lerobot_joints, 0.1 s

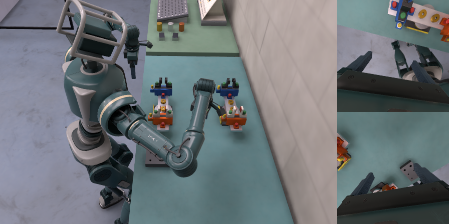R joints 112 80 -91 122 -75 105 103, 337 -343 224, -1 0 -100, -85 -53 0, 110. L joints 98 45 -70 136 -67 103 -115, 273 143 227, 0 -1 -100, -51 -86 1, 110. Torso joints 405. Base. Camera -212 -964 1110, 38 60 -70, 85 -52 2
{"right_j1.pos": 112.4, "right_j2.pos": 80.0, "right_j3.pos": -91.4, "right_j4.pos": 122.2, "right_j5.pos": -74.9, "right_j6.pos": 105.3, "right_j7.pos": 102.6, "right_grip.pos": 100, "left_j1.pos": 98.0, "left_j2.pos": 45.0, "left_j3.pos": -69.9, "left_j4.pos": 136.3, "left_j5.pos": -67.1, "left_j6.pos": 102.8, "left_j7.pos": -115.5, "left_grip.pos": 100, "t1.pos": 405.4, "forward.pos": 0.0, "left.pos": 0.0, "turn_left.pos": 0.0}

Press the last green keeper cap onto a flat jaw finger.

{"right_j1.pos": 112.4, "right_j2.pos": 80.0, "right_j3.pos": -91.5, "right_j4.pos": 122.2, "right_j5.pos": -75.0, "right_j6.pos": 105.3, "right_j7.pos": 102.5, "right_grip.pos": 100, "left_j1.pos": 96.2, "left_j2.pos": 54.3, "left_j3.pos": -67.4, "left_j4.pos": 137.6, "left_j5.pos": -66.5, "left_j6.pos": 105.3, "left_j7.pos": -123.1, "left_grip.pos": 100, "t1.pos": 405.4, "forward.pos": 0.1, "left.pos": 0.1, "turn_left.pos": 0.0}
